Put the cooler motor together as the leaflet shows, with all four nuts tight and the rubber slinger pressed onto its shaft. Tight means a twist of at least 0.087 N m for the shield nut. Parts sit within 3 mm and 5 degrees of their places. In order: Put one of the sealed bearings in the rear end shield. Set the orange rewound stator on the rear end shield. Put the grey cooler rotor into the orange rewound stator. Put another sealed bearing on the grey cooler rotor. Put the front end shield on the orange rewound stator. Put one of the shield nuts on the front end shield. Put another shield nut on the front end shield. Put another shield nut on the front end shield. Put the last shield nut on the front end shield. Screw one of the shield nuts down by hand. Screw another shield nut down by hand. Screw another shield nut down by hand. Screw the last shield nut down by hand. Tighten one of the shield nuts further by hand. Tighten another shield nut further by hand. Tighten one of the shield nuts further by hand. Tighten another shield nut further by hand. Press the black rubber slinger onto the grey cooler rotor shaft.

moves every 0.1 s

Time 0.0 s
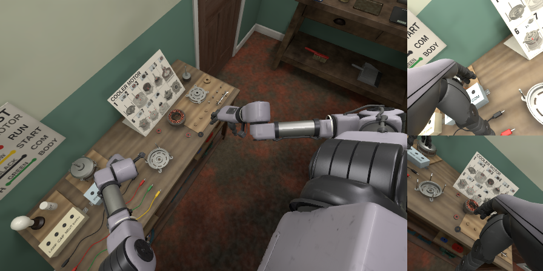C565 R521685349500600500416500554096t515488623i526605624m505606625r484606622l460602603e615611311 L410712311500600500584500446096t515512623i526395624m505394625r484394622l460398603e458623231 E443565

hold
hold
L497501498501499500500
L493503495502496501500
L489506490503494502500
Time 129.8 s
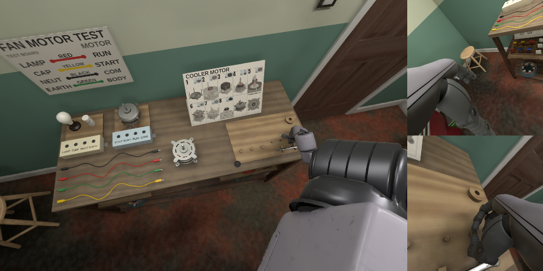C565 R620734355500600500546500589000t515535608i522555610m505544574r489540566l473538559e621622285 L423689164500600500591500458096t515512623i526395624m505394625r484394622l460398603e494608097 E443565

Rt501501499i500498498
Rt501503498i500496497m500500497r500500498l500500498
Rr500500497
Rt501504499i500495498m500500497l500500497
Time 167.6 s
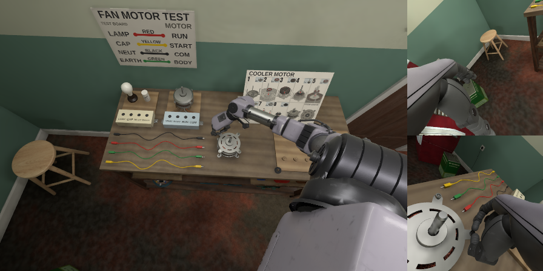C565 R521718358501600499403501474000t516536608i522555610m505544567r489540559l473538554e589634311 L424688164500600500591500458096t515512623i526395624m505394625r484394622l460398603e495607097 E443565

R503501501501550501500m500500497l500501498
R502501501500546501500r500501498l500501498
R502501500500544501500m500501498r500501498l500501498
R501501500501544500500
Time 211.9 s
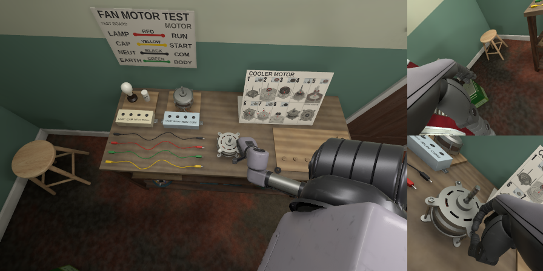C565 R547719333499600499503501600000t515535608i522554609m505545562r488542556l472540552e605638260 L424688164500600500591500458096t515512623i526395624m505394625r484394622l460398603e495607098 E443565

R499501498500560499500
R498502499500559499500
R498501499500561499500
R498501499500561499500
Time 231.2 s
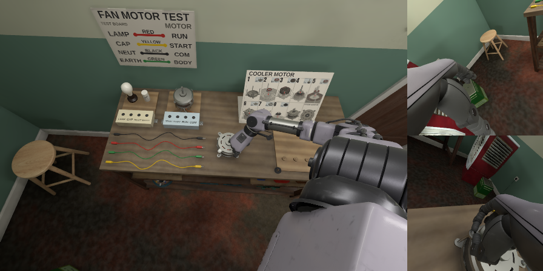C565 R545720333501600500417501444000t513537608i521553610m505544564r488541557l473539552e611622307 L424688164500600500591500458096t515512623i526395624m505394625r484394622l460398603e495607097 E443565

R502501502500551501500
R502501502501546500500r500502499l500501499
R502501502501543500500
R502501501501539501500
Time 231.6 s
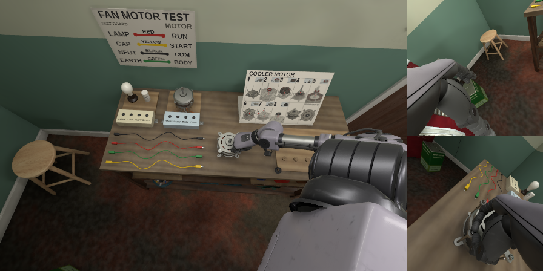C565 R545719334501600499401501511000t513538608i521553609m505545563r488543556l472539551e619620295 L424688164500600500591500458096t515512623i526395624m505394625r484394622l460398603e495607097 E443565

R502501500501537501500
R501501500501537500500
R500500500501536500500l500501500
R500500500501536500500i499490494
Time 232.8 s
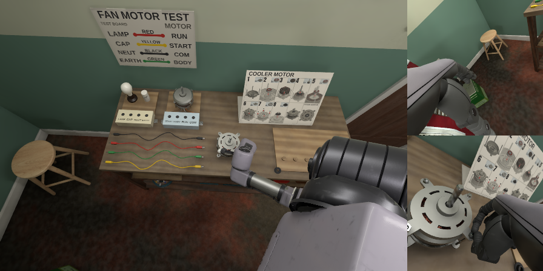C565 R547720333499600500556501583000t513543606i521549608m505545563r488543556l472540551e591645260 L424688164500600500591500458096t515512623i526395624m505394625r484394622l460398603e495607098 E443565

R497500499500513499500t500495503i501505502
Rt503493503i501506502m500499504r500499503l500499503
Rt503493502i501506501
R499502500500500500500t502493502
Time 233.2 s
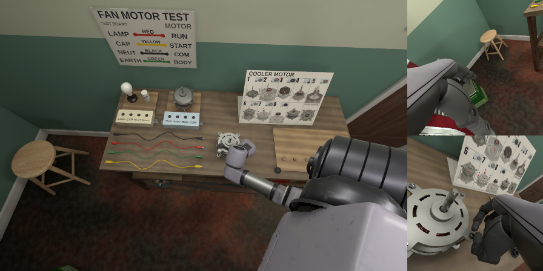C565 R547719332500600500565500576000t512539606i522555610m505543568r488541560l473539555e588647260 L424688164500600500591500458096t515512623i526395624m505394625r484394622l460398603e495607098 E443565

R497502500t501492502i500505500r500500501
Rt503489503i501506500m500500503r500499503l500499502
Rt504488504m500500504r500499504l500499503
Rt504488504m500500504r500499504l500499503
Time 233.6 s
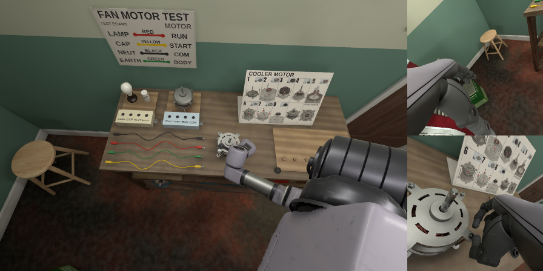C565 R548719333500600500565500576005t513532606i522562610m505543571r489540563l473538557e588647260 L424688164500600500591500458096t515512623i526395624m505394625r484394622l460398603e495607097 E443565

R497501500t504489504m500500503l500500503
R499498499t501496502
R500492500t499504499r500500501
R500487500t499507498
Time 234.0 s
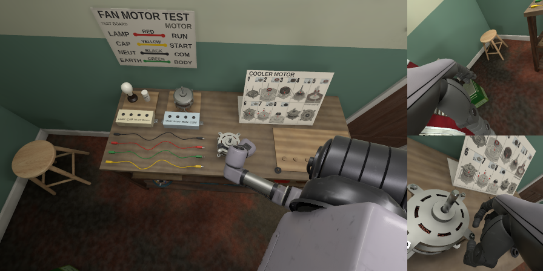C565 R547718332500600500565500576013t517524610i522562610m505543574r489540565l473538560e588646260 L424688164500600500591500458096t515512623i526395624m505394625r484394622l460398603e495607097 E443565

R500485501t499506499
R501490501
R501496500
hold
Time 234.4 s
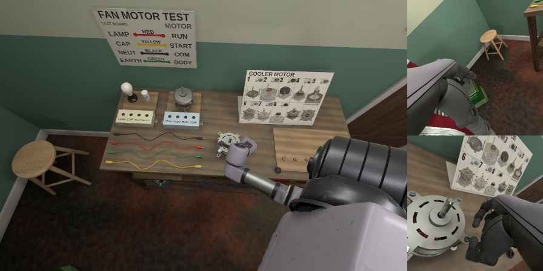C565 R547714333500600500565500576008t516530609i522562610m505543574r489540566l473538560e590646260 L424688164500600500591500458096t515512623i526395624m505394625r484394622l460398603e495607097 E443565

hold
R497495500500480500500
R494489501500460500500
R493488500500452500500
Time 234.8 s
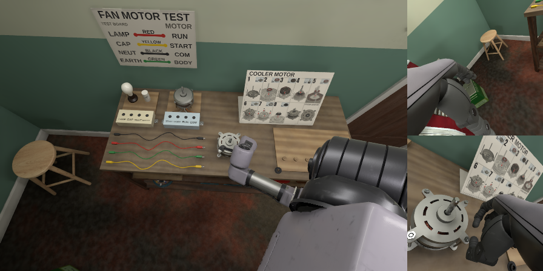C565 R546711333500600500542500591008t516530609i522562610m505543574r489540566l473538560e596643258 L424688164500600500591500458096t515512623i526395624m505394625r484394622l460398603e495607097 E443565

R490490500500452501500
R487493500500452501500
R487495500500450501500
R487496500500451501500
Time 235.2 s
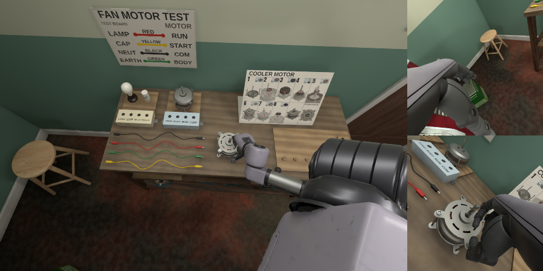C565 R541708333501600500473501596008t516530609i522562610m505543574r489540566l473538560e610634263 L424688164500600500591500458096t515512623i526395624m505394625r484394622l460398603e495607097 E443565

R487496500500451501500
R487497500500453501500
R488497501500456501500
R489498501499459501500
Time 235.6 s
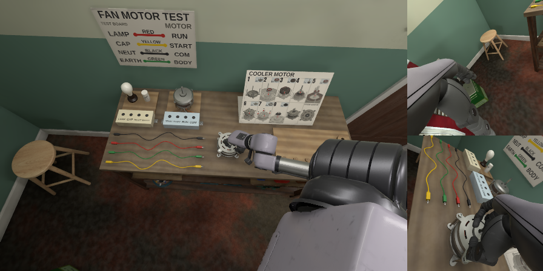C565 R536707333501600500418500557008t516530609i522562610m505543574r489540566l473538560e618626279 L424688164500600500591500458096t515512623i526395624m505394625r484394622l460398603e495607097 E443565

R489499501499461501500
R489500501499463500500
R488500500499462500500
R488500501499461500500
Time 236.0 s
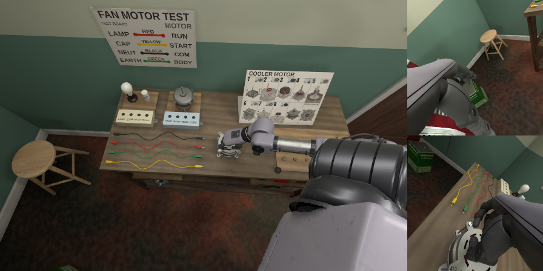C565 R531708333501600500400501505008t516530609i522562610m505543574r489540566l473538560e617621297 L424688164500600500591500458096t515512623i526395624m505394625r484394622l460398603e495607097 E443565

R488500501499460500500
R487501500499457500500
R487501500499454500500
R486503500499452500500
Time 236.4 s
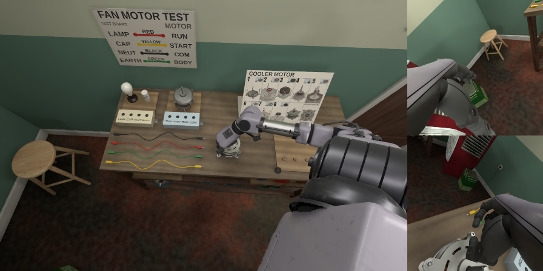C565 R526708333501600501416501445008t516530609i522562610m505543574r489540566l473538560e605627306 L424688164500600500591500458096t515512623i526395624m505394625r484394622l460398603e495607097 E443565

R487504501499451500500
R488506500499451500500
R489508500499453499500
R491509499499460499500
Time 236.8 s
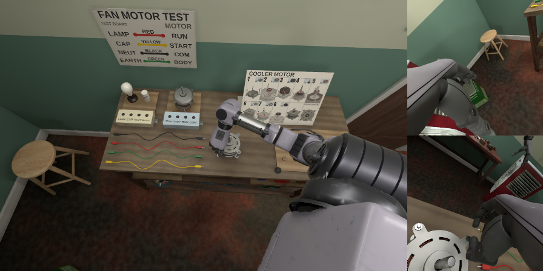C565 R521711333499600501472501404008t516530609i522562610m505543574r489540566l473538560e581640305 L424688164500600500591500458096t515512623i526395624m505394625r484394622l460398603e495607098 E443565

R494507499499470499500
R499505500500482499500
hold
R500500500500499499500
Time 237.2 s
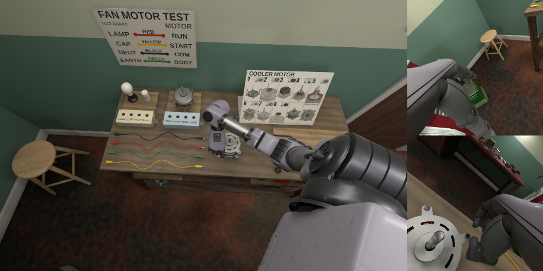C565 R520713333500600500500500400008t516530609i522562610m505543574r489540566l473538560e570644302 L424688164500600500591500458096t515512623i526395624m505394625r484394622l460398603e495607098 E443565

hold
R499501500
R500505500
R501509499500499500500
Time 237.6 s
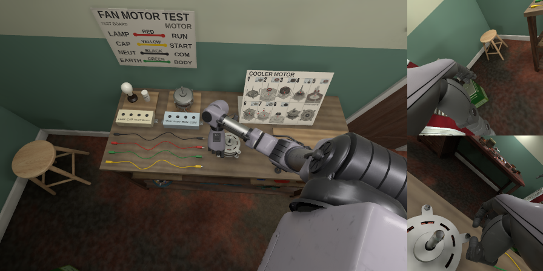C565 R520714333500600500500500400008t516530609i522562610m505543574r489540566l473538560e569645302 L424688164500600500591500458096t515512623i526395624m505394625r484394622l460398603e495607097 E443565

R500511499
R500510500
R500507501
R500504500t500499500i500498500
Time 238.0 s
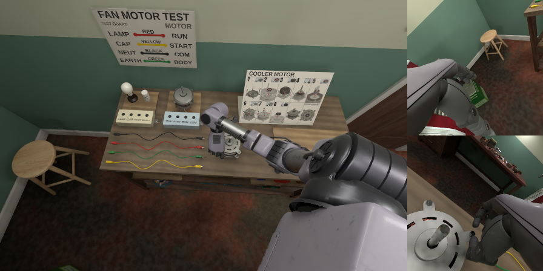C565 R520718333500600500501500400008t516530609i522562610m505543574r489540566l473538560e567645301 L424688164500600500591500458096t515512623i526395624m505394625r484394622l460398603e495607097 E443565

R500502500t500503500i500495500
hold
Rt500504500i500495500
Rt500504500i500495500
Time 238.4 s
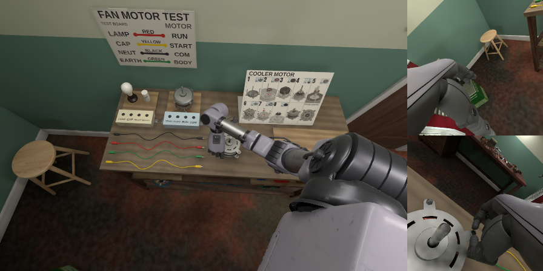C565 R520719333500600500501500400003t516532609i522558610m505543574r489540566l473538560e566645301 L424688164500600500591500458096t515512623i526395624m505394625r484394622l460398603e495607097 E443565

Ri500495500
Rt500504500i500499500
Rt500501498i500498498
Rt501504497i500495497m500500498r500500498l500500498
Rt501506496i499492495m500500497r500500497
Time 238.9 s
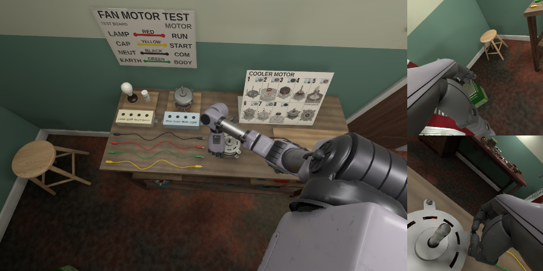C565 R520719333500600500501500400000t515535608i522555610m505543573r489540565l473538559e566645301 L424688164500600500591500458096t515512623i526395624m505394625r484394622l460398603e495607097 E443565

R500500500500503500500m500500497l500500497
R500500501500522500500t501508497i499491495m500500497r500500497
R500500502500542500500m500500497r500500497l500500498
R500500502500553500500m500500497l500500498
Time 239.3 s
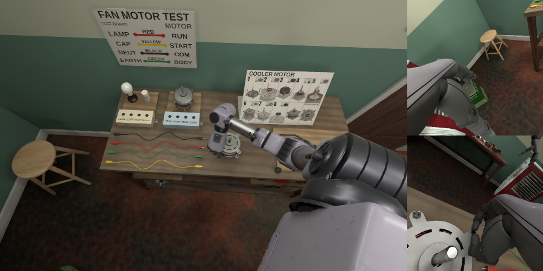C565 R520719333501600500461501408000t515535608i522555610m505543569r489540561l473538556e575643303 L424688164500600500591500458096t515512623i526395624m505394625r484394622l460398603e495607097 E443565

R500501502500553500500m500500497r500500497l500500498
R501501502500554501500
R501501502500554501500m500500497r500501497l500501498
R502501501500555501500
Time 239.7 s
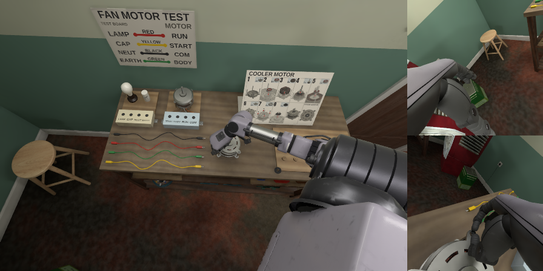C565 R520719334501600500411501455000t515535608i522555610m505543566r489540558l473538554e595637299 L424688164500600500591500458096t515512623i526395624m505394625r484394622l460398603e495607097 E443565

R502501501500554501500
R502501501501554501500m500501498r500501499l500501498
R502501500501551500500
R502501500501551500500
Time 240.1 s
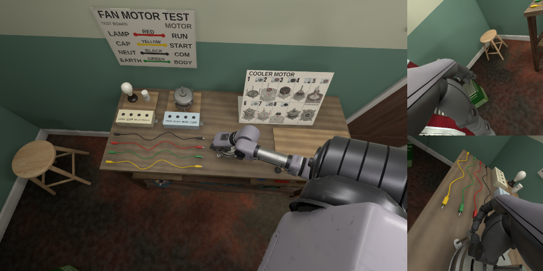C565 R521719335501600499408501538000t515535608i522555610m505544563r488542557l472539551e602639282 L424688164500600500591500458096t515512623i526395624m505394625r484394622l460398603e495607097 E443565

R502501499501553500500m500501499r500501499l500501499
R502501499501553500500
R501501498501554500500
R501501498501554500500
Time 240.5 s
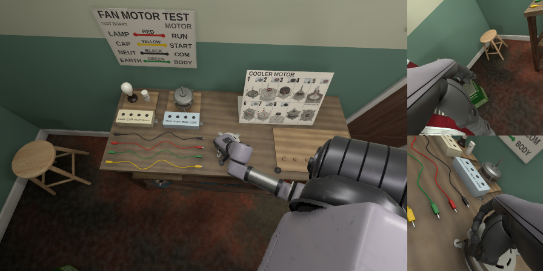C565 R522718334499600499462501592000t515535608i522554610m505545562r488543556l472540551e593645263 L424688164500600500591500458096t515512623i526395624m505394625r484394622l460398603e495607097 E443565

R500501498501555499500
R500501498501554499500
R500501498501554499500
R499501498500555499500
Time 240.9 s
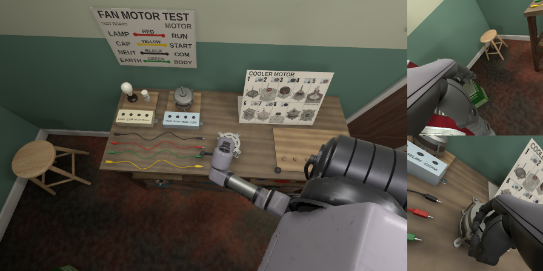C565 R522718334499600500539501592000t514535608i522554610m505545562r488543556l472540551e575650257 L424688164500600500591500458096t515512623i526395624m505394625r484394622l460398603e495607098 E443565

R499501498500553499500t502507497i499492495
R498499498500537499500t501503499i500497498
R498498499500514499500t501500500i500501500
R499498501500485499500t500499500
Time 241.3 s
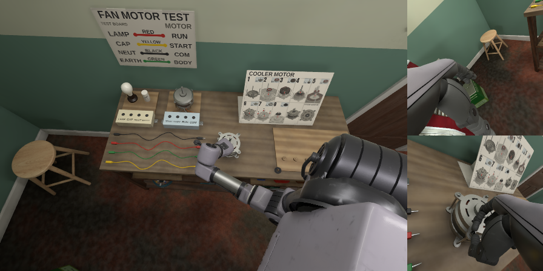C565 R522718333499600500571500571000t515535608i522555610m505545562r488543556l472540551e563652261 L424688164500600500591500458096t515512623i526395624m505394625r484394622l460398603e495607097 E443565

R499498502500460500500t500498500i500501500
R501500501500447500500t500497500i500504500m500499502r500499502l500499502
R501500501500443500500t501495500i501507500m500499507r500499505l500499504
R500499502500442500500t501497500m500498507r500499505l500499504
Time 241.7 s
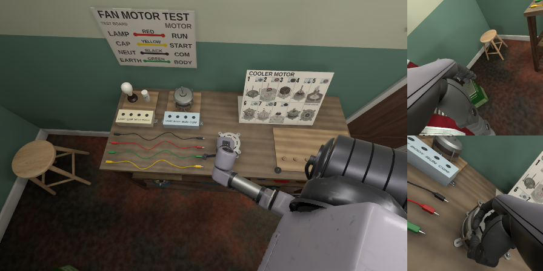C565 R522718334500600499502501600006t515531608i522560610m505544567r488542559l472539553e578649257 L424688164500600500591500458096t515512623i526395624m505394625r484394622l460398603e495607097 E443565

R499499502500442501500m500499507r500499505l500499505
R499499502500443501500m500500505r500499505l500499504
R499499501500445501500m500500504r500499505l500499504
R498499501500446502500
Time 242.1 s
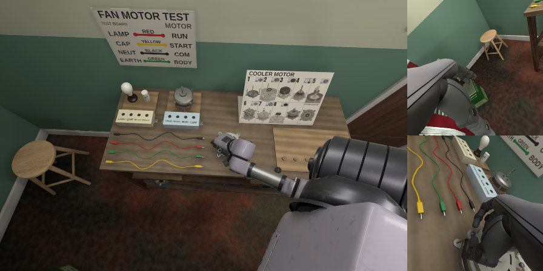C565 R521718334501600499435501576007t515530608i522562610m505543573r489541565l473538558e595644266 L424688164500600500591500458096t515512623i526395624m505394625r484394622l460398603e495607097 E443565

R498499501500448502500t500501500
R498499500500447501500
R498499500499447500500
R498499500499447500500
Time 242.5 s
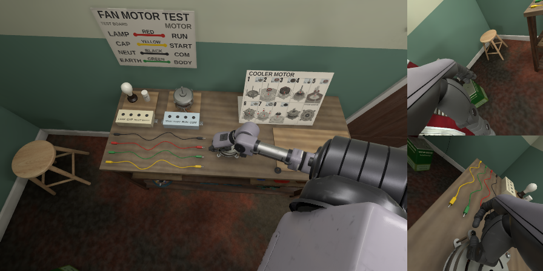C565 R521718334501600501400501501006t515531608i522562610m505543574r489540566l473538559e602637287 L424688164500600500591500458096t515512623i526395624m505394625r484394622l460398603e495607097 E443565

R498499499498445501500
R498499499498444500500
R498498498498442500500
R498498498498442500500
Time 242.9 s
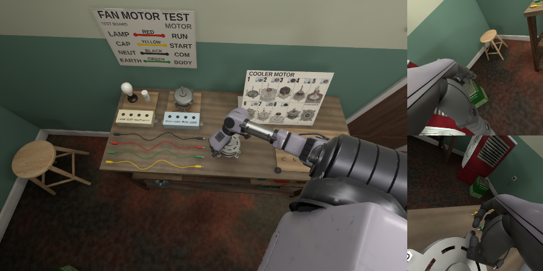C565 R520718334501600501431501428006t515531608i522562610m505543574r489540566l473538559e591638301 L424688164500600500591500458096t515512623i526395624m505394625r484394622l460398603e495607097 E443565

R499499498499442500500
R499500498499442500500
R500502497499443499500
R500502498499451498500t500502500i500497500
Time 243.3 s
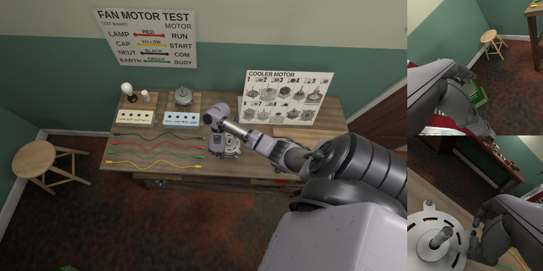C565 R520719333499600501507501400006t515531608i522562610m505543574r489540566l473538559e569645301 L424688164500600500591500458096t515512623i526395624m505394625r484394622l460398603e495607098 E443565

R499501498499472498500t500504500i499495500
Rt500504500
Rt500504500i499495500
Ri499495500
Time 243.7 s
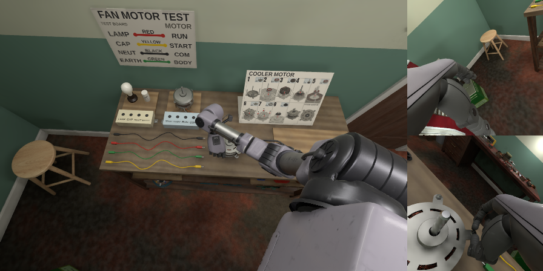C565 R520719333500600500522500402000t515535609i522556610m505543574r489540566l473538559e561647299 L424688164500600500591500458096t515512623i526395624m505394625r484394622l460398603e495607097 E443565

Rt500498500i499495500
Rt501500499i500498499
Rt501504498i500496497m500500498r500500498l500500498
Rt501506497m500500497r500500497
Rt501507497i500494496m500500497l500500497
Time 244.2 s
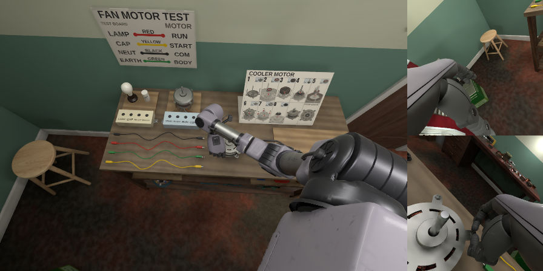C565 R520719332501600500521500402000t516535608i522555610m505543572r489540564l473538558e561647299 L424688164500600500591500458096t515512623i526395624m505394625r484394622l460398603e495607097 E443565

Rt501507497i500493496m500500497r500500497
Rt501508497m500500497r500500497l500500498
Ri499492496m500500497l500500498
R500500501500508500500i499492495m500500497r500500497l500500498
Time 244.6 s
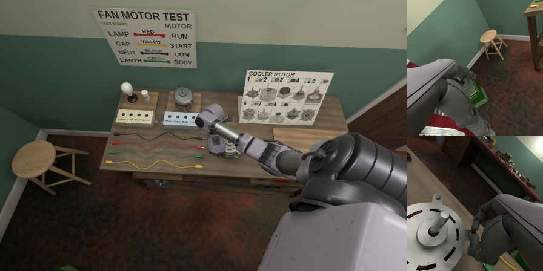C565 R520719333501600500521500402000t516535608i522555610m505543568r489540561l473538555e561647299 L424688164500600500591500458096t515512623i526395624m505394625r484394622l460398603e495607097 E443565

R499501501501530500500i499491495m500500497l500501498
R499501502501549500500t501508496m500500497r500501497l500501498
R500501503500557500500m500500497l500501498
R501501502499556501500
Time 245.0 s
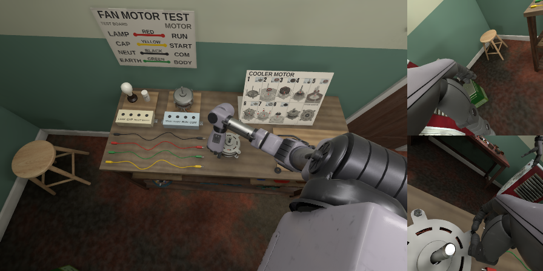C565 R520719333502600501464501407000t515536608i522555610m505543565r488541558l473539553e576643303 L424688164500600500591500458096t515512623i526395624m505394625r484394622l460398603e495607097 E443565

R501500502500558501500m500501498r500501498l500501498
R501501502500558501500
R501501501500558501500
R502501501500556501500
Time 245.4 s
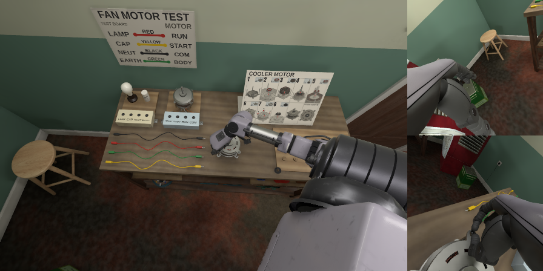C565 R520719334502600499406501465000t515535608i522554610m505544563r488542556l472540551e597637298 L424688164500600500591500458096t515512623i526395624m505394625r484394622l460398603e495607097 E443565

R502501500501555501500
R502501500501554501500
R502501500501552501500
R502501499501552500500
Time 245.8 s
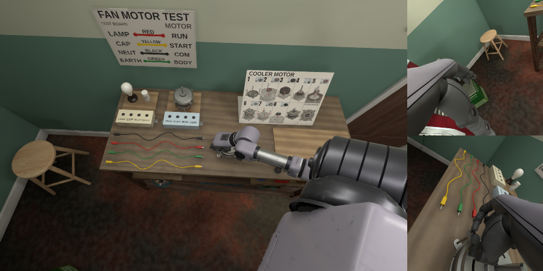C565 R521719335500600498409501542000t515535608i522554610m505544563r488542556l472540551e601640278 L424688164500600500591500458096t515512623i526395624m505394625r484394622l460398603e495607097 E443565

R501501499501552500500
R501501498501552500500
R501501498501554499500
R500501498501556499500
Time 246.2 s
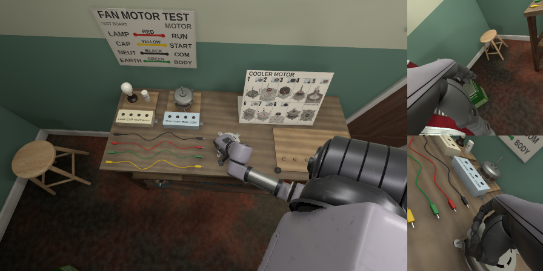C565 R522719334499600498463501593000t514535608i521554610m505544563r488542556l472540551e590646261 L424688164500600500591500458096t515512623i526395624m505394625r484394622l460398603e495607098 E443565

R500501498501558499500
R499501498501558499500
R499501498501558499500
R498501498501557499500t503508497m500501500r500501500
